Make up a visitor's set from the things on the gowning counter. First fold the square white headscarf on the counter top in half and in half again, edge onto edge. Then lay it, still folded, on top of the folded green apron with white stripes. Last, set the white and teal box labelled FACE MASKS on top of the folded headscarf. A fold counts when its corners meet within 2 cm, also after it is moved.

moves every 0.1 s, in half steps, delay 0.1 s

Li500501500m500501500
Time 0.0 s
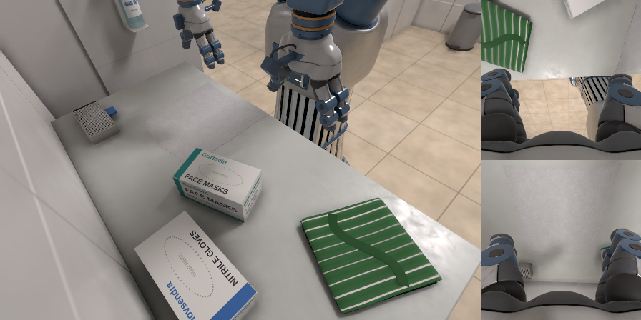C549 R467584424500600500564500423115t500428616i515570617m485570617e484495491 L523573348500600500436500577114t500572616i515429617m485429617e572493402

R492508506500512500500t500505500i500494500m500494500 L487510515500514500500t500495500i500506500m500506500
R477520512500534500500t500511500i500488500m500488500 L465528535500534500500t500488500i500512500m500512500
R466530517500550500500t500511500 L447542554500548500500t500488500i500512500m500512500
R460534518500556500500t500510499i500490499m500490499 L440548561500556500500t500489499i500511499m500511499
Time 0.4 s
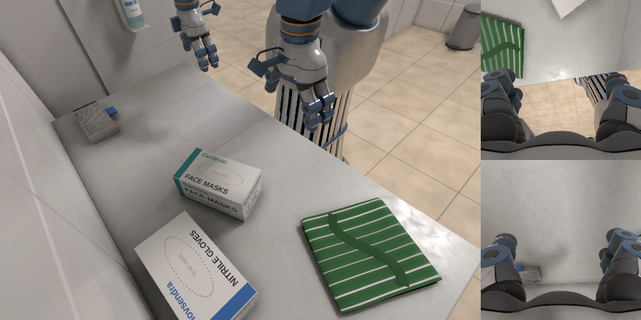C549 R464587426500600500550500414105t500435617i515563618m485563618e484496491 L518577353500600500450500586105t500565617i515437618m485437618e571493402

R460534519500560500500t500510499i500490499m500490499 L437550565500560500500t500490499i500511499m500511499
R462534519498560501500t500511500i500489500m500489500 L439550564500560500500t500489500i500511500m500511500
R460536519498560501500t500511500i500488500m500488500 L437550565500560500500t500488500i500512500m500512500
R460536519500560500500t500512500i500488500m500488500 L436550563498560501500t500488500i500512500m500512500
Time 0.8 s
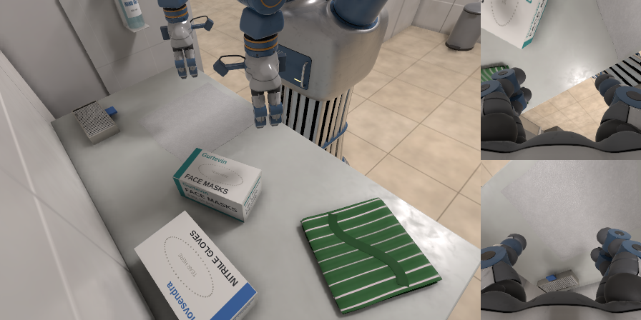C549 R455595430500600499507500400083t500446616i515551617m485551617e482499490 L504589367501600500493500600081t500553616i515449617m485449617e563497403

R460536519500560500500t500511500i500488500m500488500 L436550563498560501500t500488500i500511500m500511500
R460534519500560500500t500502500i500498500m500498500 L439550564501560502500t500497500i500503500m500503500
R460536519500560500500t500508499i500493499m500493499 L439548564501560502500t500491498i500508499m500508499
R459536520500558500500t500504500i500497500m500497500 L438548562500558500500t500497500i500503500m500503500e453544503
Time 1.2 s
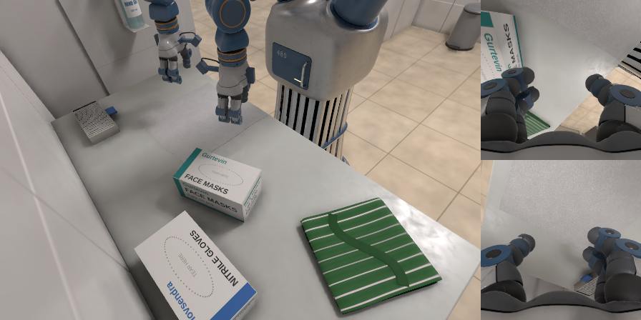C549 R446603434500600500462500408064t500456616i515542618m485542618e479503488 L490600381500600500538500592061t500543616i515459617m485459617e553503403

R460534519500556500500t500506499i500495499m500495499 L440548561500556500500t500493499i500505499m500505499
R464530518499552503500t500512497i500490498m500490498 L446544556500552500500t500500501i500500501m500500501
R479520511499536503500t500504500i500497500m500497500 L464530538500536500500
R493508505500516500500t500499501i500501501m500501501 L486512517i500499500m500499500
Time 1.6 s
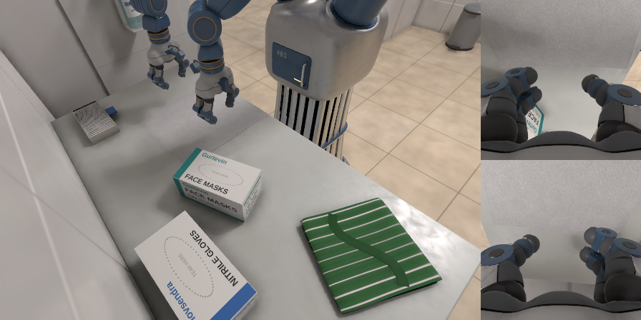C549 R437610438499600500428499430049t500464615i515535616m485535616e477509486 L477610393500600500572500569053t500538616i515462617m485462617e543513405

R500500500 L499500503501502502500t500501500
hold
L502498499500500500500
Ri500501500m500501500
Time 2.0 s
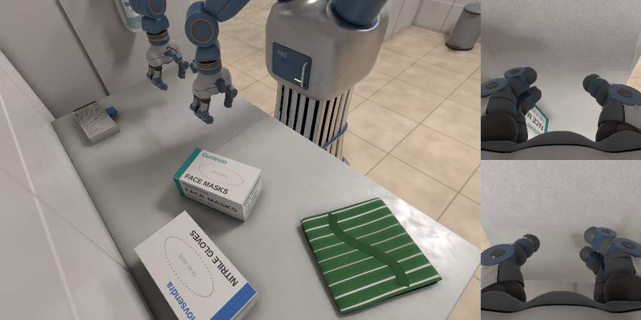C549 R437611438500600500426500433053t500462616i515537618m485537618e477510486 L477611394500600500574500567055t500539616i515462617m485462617e541515406

R501506502500498500500 L503506501
R502536499500496500500 L505536502498496501500
R501564497500494500500 L509566505500494500500
R499572498 L507572506500496500500
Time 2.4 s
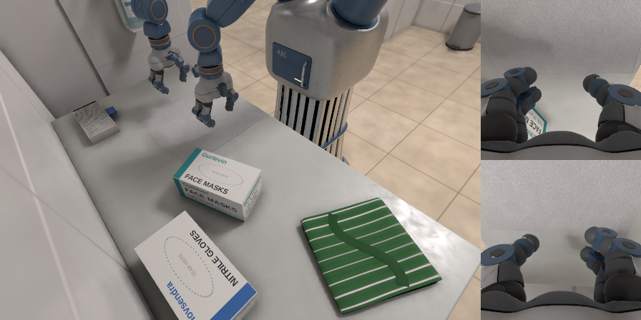C549 R437616438500600500427500432054t500461616i515538618m485538618e476512485 L477616395500600499573501568055t500539616i515462617m485462617e540516406

R500564500500498500500 L505564502
R503550501 L503550503
R503540501 L503540501
R501530502 L502530499
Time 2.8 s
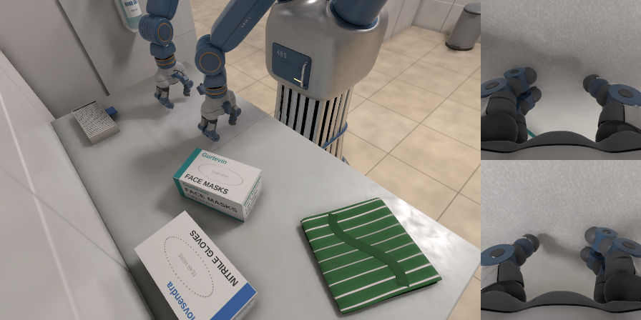C549 R437629437500600500428500430054t500461616i515538618m485538618e473522482 L478629395500600499572500569055t500540616i515462617m485462617e537524405

R501524502 L500522500
R501516502 L501516502
Rt500499500
Lm500501501
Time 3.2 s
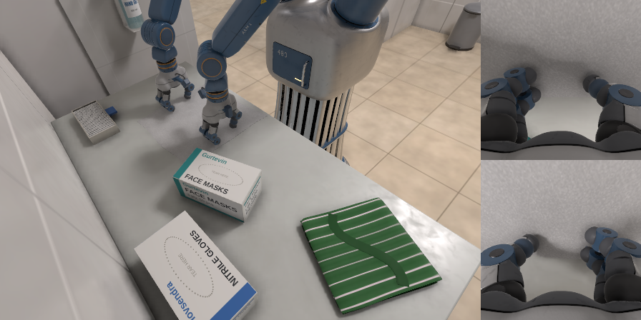C549 R437631437500600500428499431054t500461616i515538617m485538617e473524481 L478631395500600500572500569055t500539615i515462617m485461617e536527405

R501516502
Rt500503500i500497500m500497500 Lt500497501i500503501m500503501
R501516502t500509500i500491500m500491500 Lt500492500i500508500m500508500
Rt500512500i500488500m500488500 Lt500489500i500511500m500512500
Ri500488500m500488500 Lt500488500i500512500m500512500
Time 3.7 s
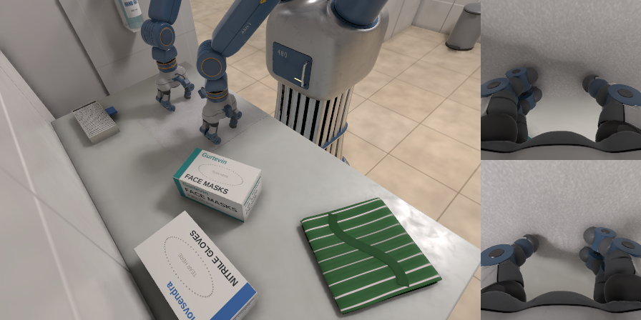C549 R438631437500600500428500431050t500462616i515535617m485535617e473524481 L478631395500600499572500569051t500538616i515465617m485464617e536527405

Rt500505499i500497499m500497499 Lt500496500i500501500m500501500
Rt500512496i500492497m500492497 Lt500491498i500506498m500506498
Rt500518493i500487495m500487495 Lt500485494i500512495m500511496
Rt500519492i500486495m500486495 Lt500481492i500515494m500515494
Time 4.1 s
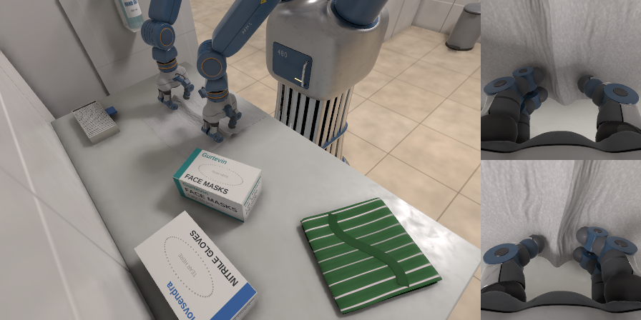C549 R438632438500600500428500431033t500470615i515526616m485526616e473525481 L479632396500600500572500569037t500532615i515472617m485472617e536527405

Rt500513494
Rt500507498i500493498m500493498 Lt500491496i500509497m500508497
Rt500501502i500498501m500498501 Lt500496500i500504500m500504500
Rt500498503i500501502m500501502 Lt500500502i500501501m500501502
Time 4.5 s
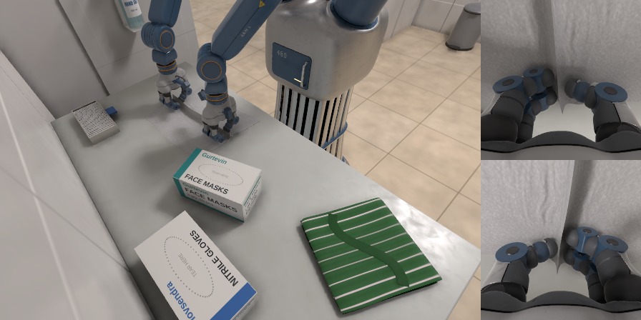C549 R437633437500600500428500431006t500486609i515514612m485514612e473525481 L478633395500600499572501569008t500515609i515485612m485485612e535527405

Rt500496504i500503503m500503503 Lt500502503i500499502m500499502
Lt500503503i500499502m500498502
Rt500501501i500499501m500499501 Lt500497500i500503500m500503500
R501504502t500506497i500494498m500494498 L502504499t500494498i500506498m500505498
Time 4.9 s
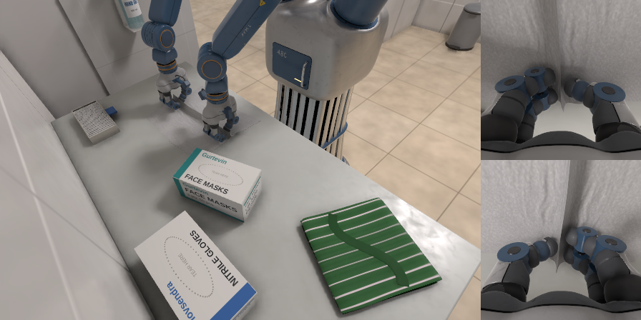C549 R437633437500600500428499431007t500485611i516515613m485515613e473525481 L478633395499600499572501569007t500515610i515485613m485485613e535527405

Rt500507496i500493497m500493497 L502502499t500494497m500506498
Ri500493497m500493497 Lt500494497i500506497m500506498
R502500499t500505497 Li500506497
Rt500505498 L501500502t500494497m500505498
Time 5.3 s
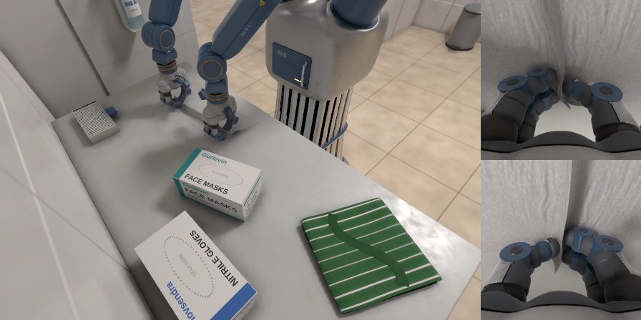C549 R437633437500600500428500431000t500488610i516511612m485511612e473525481 L478633395499600499572501569002t500513610i515488613m485488613e536527405

R500498500
R501496502t500506497i500495498m499495498 L500498500i500505498m500504498
R501488502498500501500 L499486498t500495498m500504498
R503476503499502503500i500494497m499494497 L499472498499502503500i500505498
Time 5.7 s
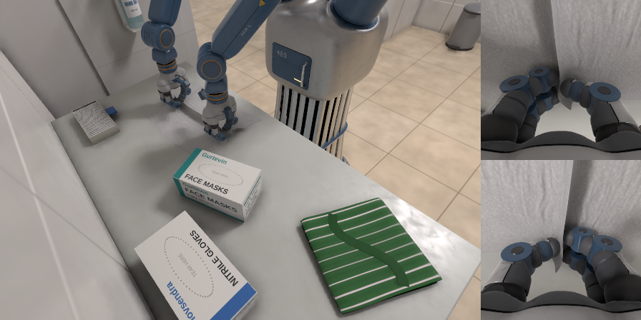C549 R437632437500600500428500431000t500488610i516510613m485511613e473525481 L478632395500600499572501569000t500511610i515490612m485490612e536527405

R504460505497504503500t500507496 L499460498497504503500m500505498
R505448507495506504500m500494497 L498450496497506503500t500494497i500506497e518468496
R502436505495508504500 L495436493495508504500m500506497
R502422504496508506500i500494497m500493496 L494424492494508507500i500506497
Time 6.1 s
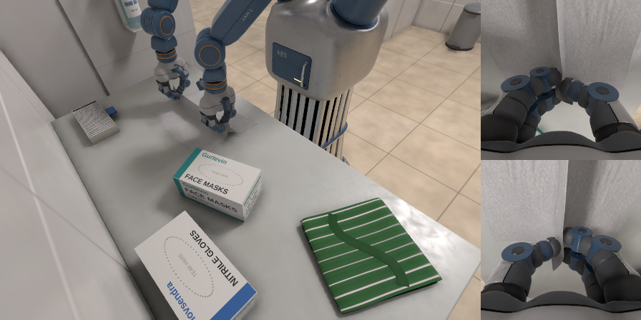C549 R438623438497600497426496433000t500489611i516510613m485511614e475517483 L477623394497600498574504567000t500509610i515491613m484491613e538521405

R496414500493506510500 L492412491491506510500t500495497
R491410495489502514500 L490410487489502514500i500507497m501505498
R485412491486500517500t500508495m500493496 L485412485486500517500t500494496
R480418485485500520500i500493496 L479418483484500518500i499507496
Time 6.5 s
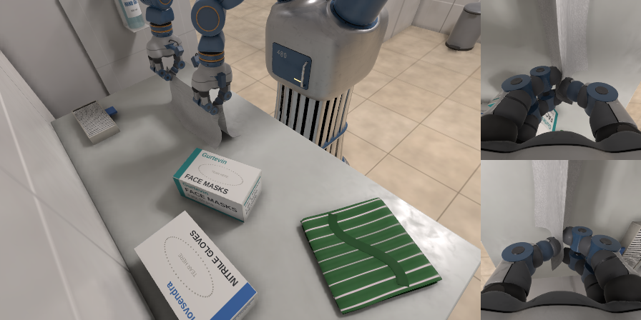C549 R437604437488599490424485436000t500489611i516510614m484511614e480503488 L475604392488599490576516563000t500509610i516491613m483492612e544508407

R474444481482502523500 L475444478481500521500t500493496m501505497
R471472478480500524500m501492496 L474474476480500524500i499507496
R480492485485500515500 L480492485486500517500
R491498495494500507500 Lt500493495i499508495m501506496
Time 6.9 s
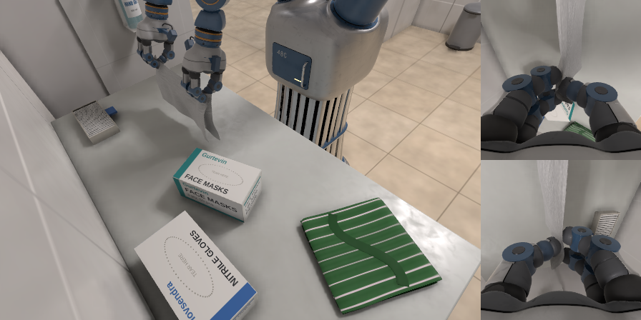C549 R431594433473593477428464440000t500489611i516510614m484511614e485494491 L470594387472593477572536560000t500509611i516491614m483493613e547499412

R498500501m501492495
hold
hold
hold
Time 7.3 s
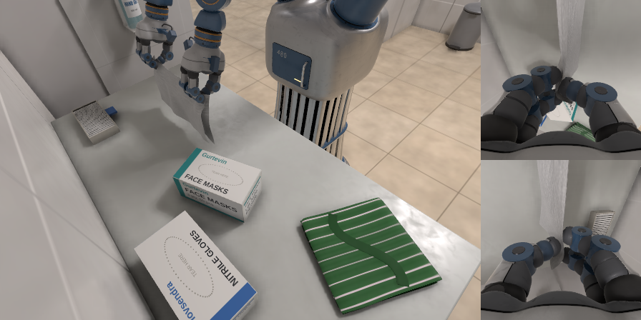C549 R431594433471593476429462441000t500489611i516510614m484510614e486494491 L469594387471593476571538559000t500509611i516491614m483493613e547499413

hold
hold
hold
hold
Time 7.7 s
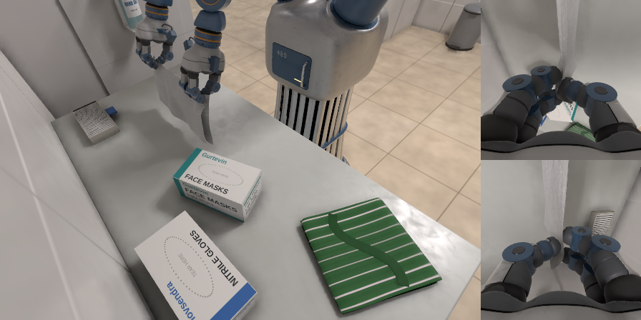C549 R431594433471593476429462441000t500489611i516510614m484510614e486494491 L469594387471593476571537559000t500509611i516491614m483493613e547499413

hold
hold
hold
hold
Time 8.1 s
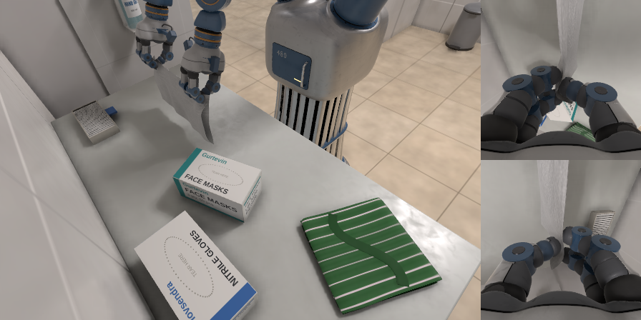C549 R431594433471593476429462441000t500489611i516510614m484510614e486494491 L469594387471593476571537559000t500509611i516491614m483493613e547499413

hold
hold
hold
hold
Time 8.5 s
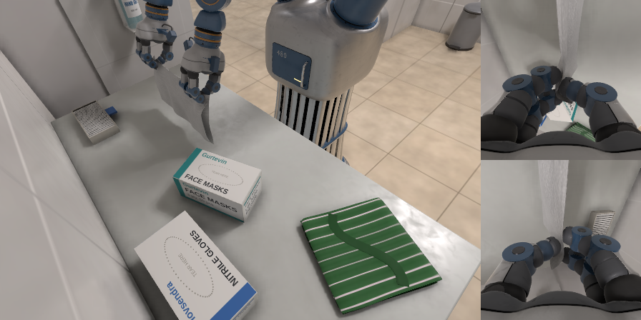C549 R431594433471593476429462441000t500489611i516510614m484510614e486494491 L469594387471593476571537559000t500509611i516491614m483493613e547499413

hold
hold
hold
hold
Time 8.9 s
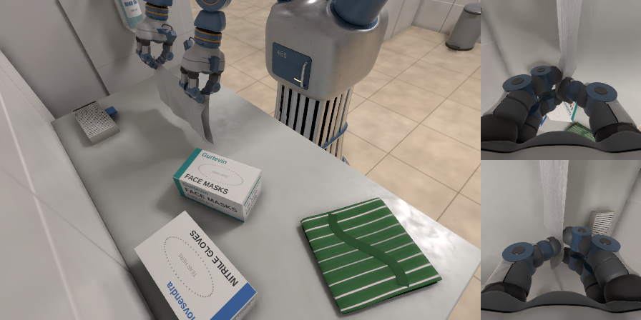C549 R431594433471593476429462441000t500489611i516510614m484510614e486494491 L469594387471593476571537559000t500509611i516491614m483493613e547499413

hold
hold
hold
hold
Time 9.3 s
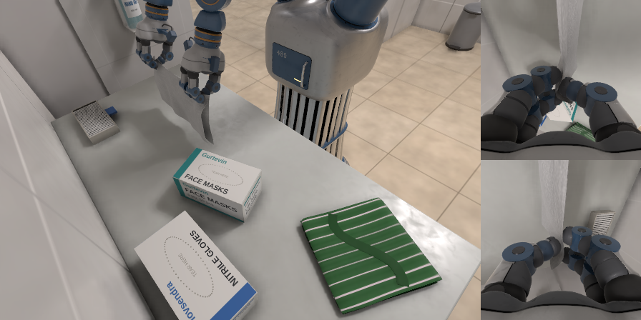C549 R431594433471593476429462441000t500489611i516510614m484510614e486494491 L469594387471593476571537559000t500509611i516491614m483493613e547499413

hold
hold
hold
hold
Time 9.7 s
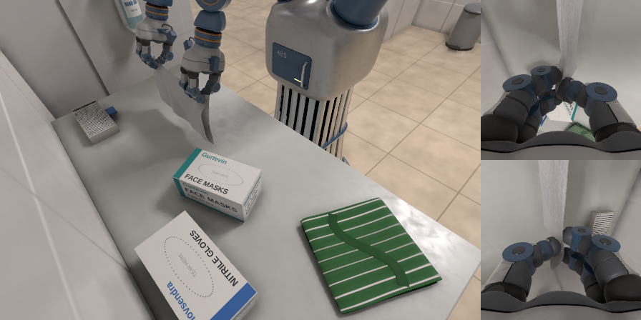C549 R431594433471593476429462441000t500489611i516510614m484510614e486494491 L469594387471593476571537559000t500509611i516491614m483493613e547499413

hold
hold
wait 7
Le491492519
Le483486531
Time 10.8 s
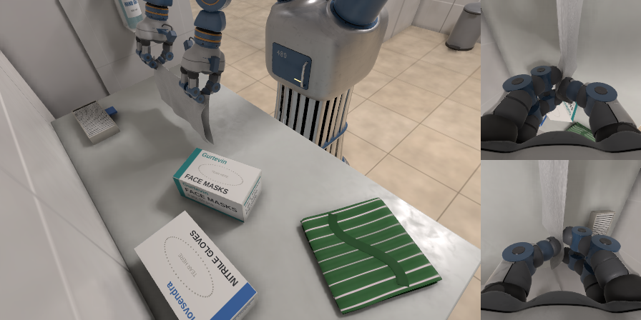C549 R431594433471593476429462441000t500489611i516510614m484510614e486494491 L469594387471593476571537560000t500509611i516491614m483493613e547499413

Le483488531
Le485490531
R510510507 L510510507
R524528520497500503500 L524528520497500503500e489488529
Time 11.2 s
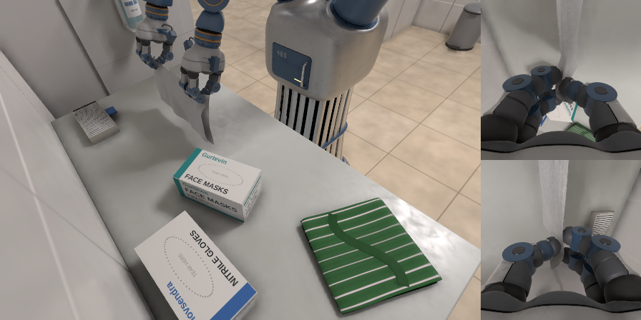C549 R431594433471593476429462441000t500489611i516510614m484510614e486494491 L469594387471593476571538559000t500509611i516491614m483493613e543496420

R538546531495500504500 L538546531496500506500e480488544
R545558539495500504500 L547558538496500506500
R550566544497500503500 L552566543495500504500
R552568543499500503500 L552568543
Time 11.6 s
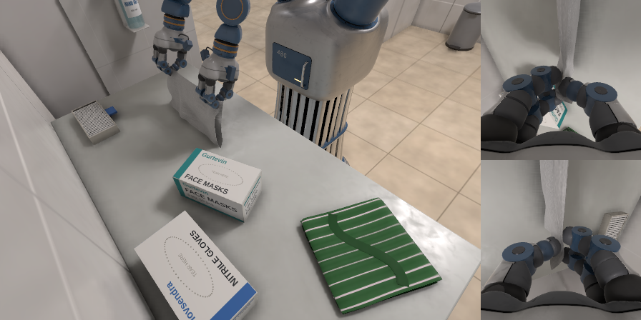C549 R440605440468591473430459442000t500489611i516510614m484510614e489493488 L478605394468591473570542558000t500509611i516491614m483493613e538494428

R551566541 L551566541500500500500
R552566543 L551566541
R549560542 L550560539
R543550538 L546550536
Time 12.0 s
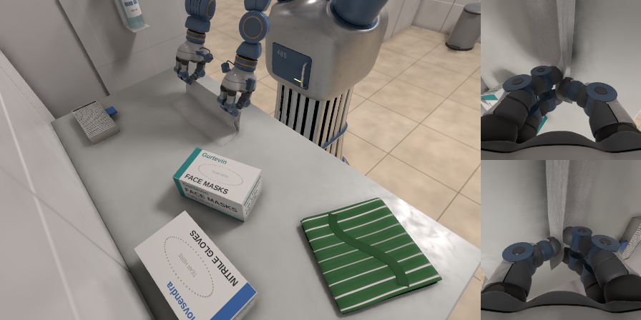C549 R451620449468591473430458442000t500489611i516510614m484510614e493498478 L489620404467591473569542558000t500509611i516491614m483493613e527500444

R539538533 L540538533
R532528528 L533528525
R521518517 L522518516
R510508507
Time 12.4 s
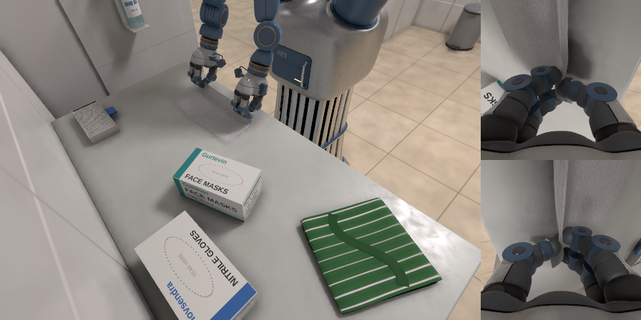C549 R458628456468591473430458442000t500489611i516510614m484510614e495503472 L497628410467591473569542558000t500509611i516491614m483493613e521507454

hold
R500498500
hold
R501500502501500497500t500506496i500496497m501495496 L503500501501500497500t500496497i499505497m502503498
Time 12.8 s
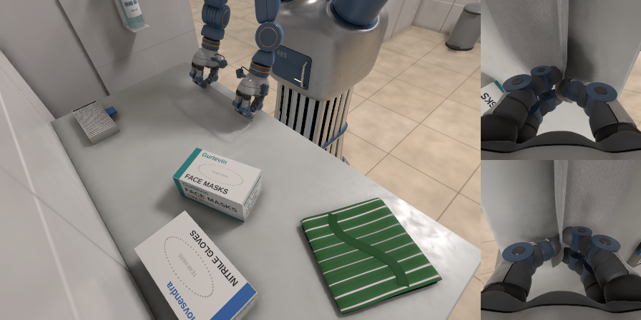C549 R459628456468591473430458442000t500489611i516510614m484510614e496504471 L497628410467591473570542558000t500509611i516491614m483493613e521508455

R502500504504500494500t500493502i500508502m501508501 L503502503506500493500t500509503i499491502m502489503
R504500505510500487500t500480504i500523503m501522503 L507502506511500486500t500524505i499476503m502478504
R510500507517500479500t500476504i499527503m501526503 L510500507517500479500t500527505i499472503m501474504
R516500511520500476500t500480503 L512500512520500476500
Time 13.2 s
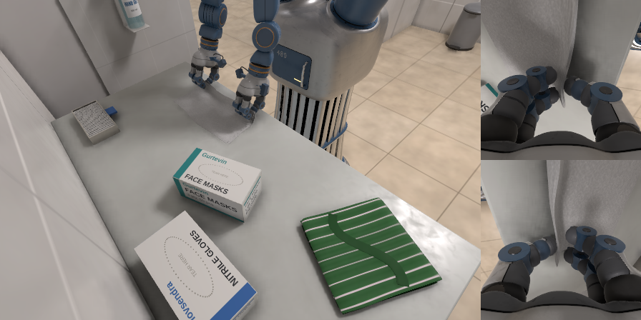C549 R460629457474594478428466440017t500480614i516519616m485519616e493503474 L498629411475594479572533560015t500520614i515482616m485483615e523505449

R521502517520500476500t500485501m500515501 L518502516520500476500t500515501i500485501m500483502
R525504522519500479500 L524504520519500479500m500490501
R528508525517500479500i500504500 L529506522518500481500
R529508522512500484500t500497500 L527506523513500485500
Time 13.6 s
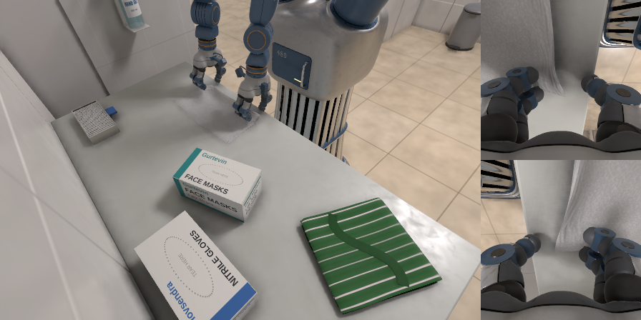C549 R464629461491599493424489436052t500462616i515536617m485537617e486502482 L503630415491599493576511564051t500538616i515464617m485464618e532502428

R523506518509500490500 L524506520509500490500
R517498514506500493500 L516498517506500493500
R510488507 L510486507
R501472502498500501500 L500472500
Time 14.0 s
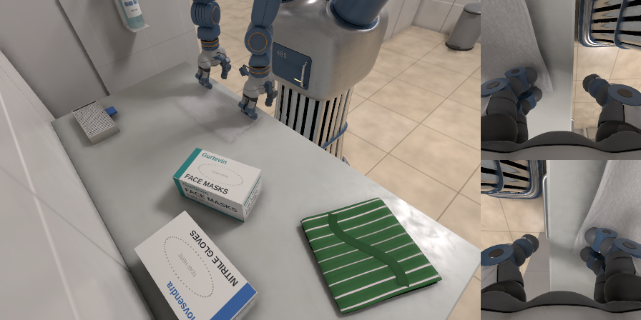C549 R469630464499600499423498436055t500461616i515538617m485538617e483502484 L507630419499600499577502564054t500539616i515462618m485463618e535503422

R496456495497500503500 L494458496497500503500
R487444486495502504500 L489446494496504506500
R478438475496508506500 L483442496495510504500
R472446466498526505500e518474512 L478448499495526504500
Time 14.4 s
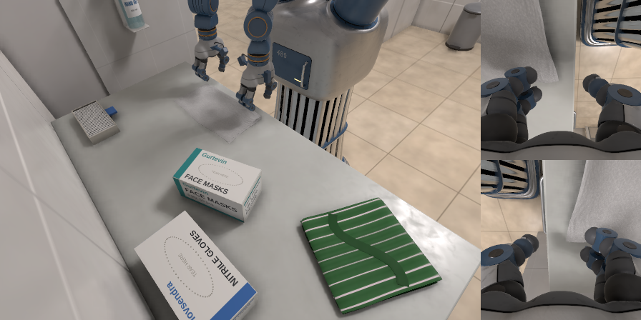C549 R467620462496600496422495437055t500461616i515538617m485538617e486495489 L505620418496600497578505563054t500539616i515462618m485463618e540497423

R471462463502548504500e518490490 L476462500495548502500
R468474457503562503500 L475470502496562500500
R463476451505568502500 L472472506496566500500
R464476448503568503500 L471476508496566502500
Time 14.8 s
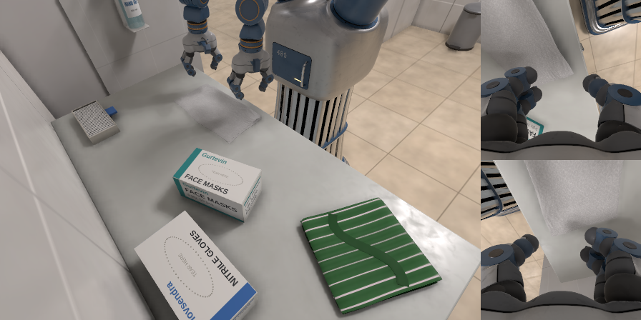C549 R460612454493600500405493470055t500461616i515538617m485538617e490492487 L500611418493600495595508529054t500539616i515462618m485463618e545492421

R468476446503566503500 L467478514496566502500
R479482442503566501500 L463484521496568500500
R494492433501566497500 L460492524495568498500
R510502428502566495500 L456500530494566496500
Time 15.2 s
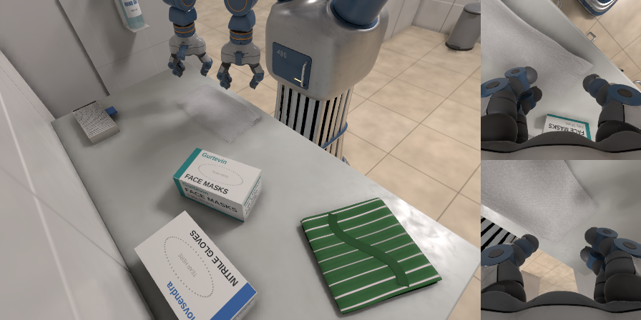C549 R454607441494600507403493521055t500461616i515538617m485538617e495497478 L492607421491599496597508478054t500539616i515462618m485463618e547494418

R522508425501566493500 L451508537494564496500
R528510424499566494500 L447510543494564496500
R531512425499564494500 L447510543492564497500m500499500
R522510447499548494500 L460508533495548498500
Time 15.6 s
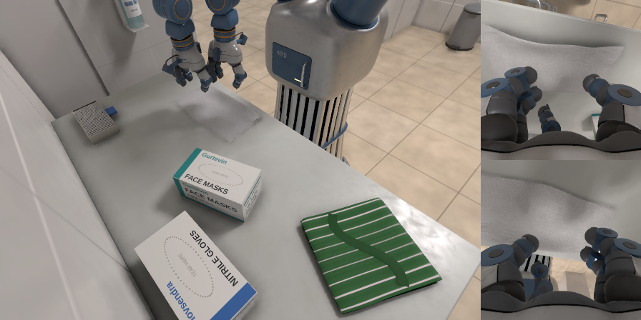C549 R459609424503600508425497566055t500461616i515538617m485538617e498507467 L481609430492600496575503434054t500539616i515462618m485463618e540500418

R511504475498522496500 L483504516497522499500
hold
L503500501
hold
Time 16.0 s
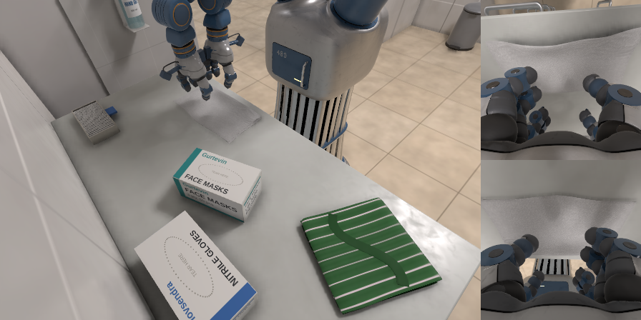C549 R461610419507600507436499577055t500461616i515538617m485538617e500512463 L477610433492600495564501423054t500539616i515462618m485462618e536504419

hold
Le503504492
Le506510484
Le506514480
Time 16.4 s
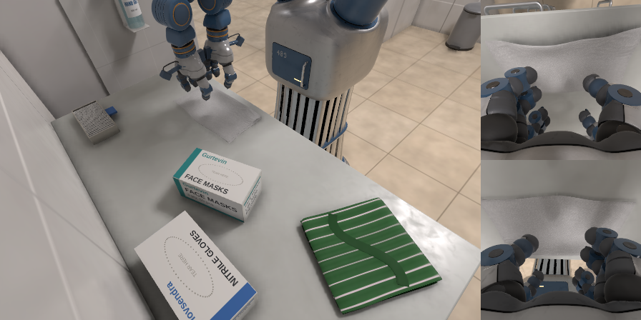C549 R461610419507600507436499577055t500461616i515538617m485538617e499512463 L477610433492600495564501423054t500539616i515462618m485462618e537504419

R500502500 L500502500e505516481
R497522493500496500500 L496522495500496500500e490520493
R494548487500492500500 L492546491500492500500
R492558486 L489558490500494500500
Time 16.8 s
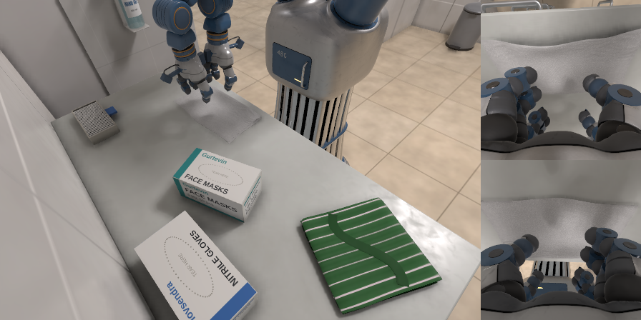C549 R461613418506600507434499575055t500461616i515538617m485538617e499514463 L477613432492600495565501424054t500539616i515462618m485462618e537508415

R492556491500498500500 L492556491
R499548498 L499548498
R507540506 L507542506
R512532508 L509532511
